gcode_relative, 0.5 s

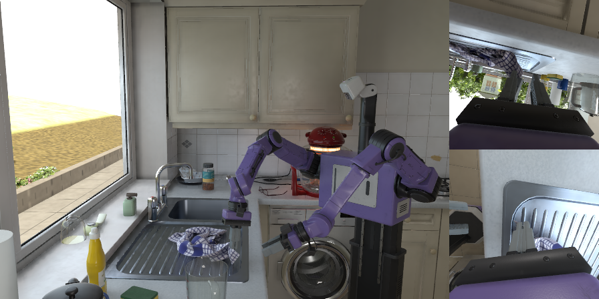R 650 -156 99, 17 5 -98, 88 -46 13, 2. L 579 -66 92, 56 -66 -50, 74 67 -6, 30. Camera 1502 754 634, -66 -74 -15, -75 66 0

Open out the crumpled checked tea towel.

T1 G91 G1 X-0.1 Y-0.3 Z-0.3 A0.0 B0.0 C0.0 S0.3
T2 G91 G1 X20.8 Y-12.4 Z-0.5 A-5.1 B3.6 C-9.6 S30.0
